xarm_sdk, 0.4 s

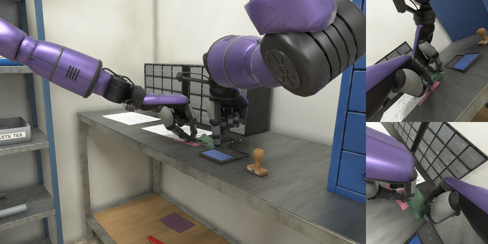R 709 -525 907, 1 0 -100, 97 -25 1, 8, tips 27 60 217, 27 111 219, 11 76 128, -17 71 114, -37 68 103. L 719 -405 909, 22 -42 -88, -41 78 -47, 0, tips 26 -78 216, 41 -93 219, 3 -77 119, -18 -72 106, -38 -70 96. Camera -349 -502 1207, 97 11 -22, 11 -99 1
right.set_servo_cartesian([709.2, -525.3, 907.0, 179.4, -0.4, 75.4])
right.set_gripper_position(40)
right.move_thumb(26.8, 59.7, 217.2)
right.move_index(27.2, 111.5, 219.2)
right.move_middle(10.9, 76.2, 128.2)
right.move_ring(-17.2, 70.7, 113.7)
right.move_little(-37.0, 68.4, 102.5)
left.set_servo_cartesian([719.2, -405.3, 909.0, -152.0, -0.1, -152.2])
left.set_gripper_position(0)
left.move_thumb(25.8, -77.9, 215.9)
left.move_index(40.9, -92.7, 219.3)
left.move_middle(3.2, -77.0, 119.0)
left.move_ring(-17.7, -72.2, 105.6)
left.move_little(-38.2, -70.4, 95.8)

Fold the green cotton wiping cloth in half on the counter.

right.set_servo_cartesian([708.6, -526.2, 904.1, 179.4, -0.3, 75.4])
right.set_gripper_position(46)
right.move_thumb(26.4, 58.8, 217.5)
right.move_index(26.8, 110.6, 218.6)
right.move_middle(10.7, 76.5, 128.4)
right.move_ring(-17.3, 70.8, 113.3)
right.move_little(-36.9, 68.7, 102.3)
left.set_servo_cartesian([720.4, -405.5, 907.0, -152.0, 0.0, -152.1])
left.move_thumb(25.5, -77.7, 215.0)
left.move_index(37.2, -91.2, 218.3)
left.move_middle(3.6, -77.1, 110.5)
left.move_ring(-17.6, -74.0, 98.1)
left.move_little(-38.7, -72.4, 88.6)
